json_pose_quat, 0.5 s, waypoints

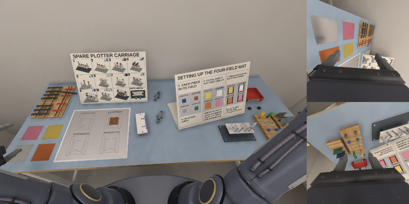R 335 -644 146, 44 4 -90, 15 98 11, 65. L 325 573 130, 82 0 -57, 57 0 82, 110. Base. Head -3 50. Camera 49 -4 664, 64 -3 -77, -5 -100 0
{"right": {"position": [0.335, -0.644, 0.146], "rotation": [0.224, 0.086, 0.970, 0.038], "gripper": 0.065}, "left": {"position": [0.325, 0.573, 0.130], "rotation": [0.325, 0.627, 0.627, 0.328], "gripper": 0.110}, "base": [0.000, 0.000, 0.000], "head": [-0.054, 0.871]}

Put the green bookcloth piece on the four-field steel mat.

{"right": {"position": [0.341, -0.744, 0.097], "rotation": [0.283, 0.004, 0.959, 0.000]}, "left": {"position": [0.325, 0.573, 0.131], "rotation": [0.325, 0.627, 0.627, 0.329]}, "base": [0.000, 0.000, -0.001]}
